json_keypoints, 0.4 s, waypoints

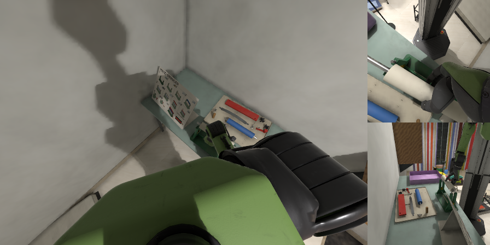R 292 -282 217, 40 -63 -67, -36 56 -75, 37, tips 13 21 124, 24 73 126, 6 74 125, -11 43 55. Base. Camera 109 -19 913, 42 -13 -90, -29 -96 0
{"arm": {"points": [243.7, -206.7, 296.9, 302.4, -298.2, 238.4, 281.7, -266.2, 195.7], "thumb": [13.2, 21.5, 124.2], "index": [24.5, 73.2, 125.7], "middle": [6.0, 74.3, 125.3], "ring": [-10.8, 42.8, 55.5]}, "base": [0.0, 0.0, 0.000]}

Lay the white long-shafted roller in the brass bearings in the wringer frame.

{"arm": {"points": [246.1, -206.6, 274.3, 300.2, -295.0, 210.2, 285.4, -270.6, 178.3], "thumb": [19.3, 56.5, 112.2], "index": [21.8, 54.1, 120.7], "middle": [5.2, 54.1, 117.5], "ring": [-10.8, 42.9, 55.4]}, "base": [0.1, 0.0, 0.000]}
